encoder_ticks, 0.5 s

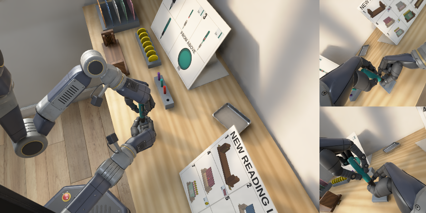R joints -32 17 -28 58 31 2 55, 405 270 848, -7 94 -34, 100 7 0, 3, tips 16 34 124, 16 60 126, 6 45 63, -10 43 56, -22 42 51. L joints 104 -6 -74 115 20 -86 -41, 406 273 904, 1 -1 -100, -97 22 -1, 9, tips 15 -35 124, 24 -58 125, 6 -60 125, -10 -42 56, -22 -42 51. Torso joints 650. Base. Camera 484 -205 1666, -1 54 -84, 100 -7 -6
1688,2237,1731,2703,2402,2067,2673,3,16,34,124,16,60,126,6,45,63,-10,43,56,-22,42,51,3226,1976,1209,3360,2271,1075,1584,9,15,-35,124,24,-58,125,6,-60,125,-10,-42,56,-22,-42,51,650,0,0,2048

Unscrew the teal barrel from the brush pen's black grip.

1691,2234,1730,2707,2401,2066,2672,0,19,62,113,22,29,111,6,45,63,-10,43,55,-21,41,51,3051,1807,1296,3405,1867,1221,1966,0,16,-41,122,23,-55,124,6,-56,123,-10,-44,55,-21,-41,52,650,0,0,2048
